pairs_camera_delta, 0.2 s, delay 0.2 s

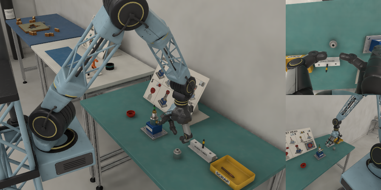R 165 194 1330, -1 87 48, -45 -43 78, 35, tips 0 -30 158, 30 122 159, 0 28 160, -30 122 160. Camera 1734, 0 -88 -48

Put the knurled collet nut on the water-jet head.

position x=-1 y=+36 z=+21 rotation rx=+0.0 ry=+0.2 rz=-0.4 grip=+1 thumb thumb_x=+0 thumb_y=+0 thumb_z=+0 index index_x=+0 index_y=+3 index_z=-3 middle middle_x=+0 middle_y=+0 middle_z=+0 ring ring_x=+0 ring_y=+4 ring_z=-4
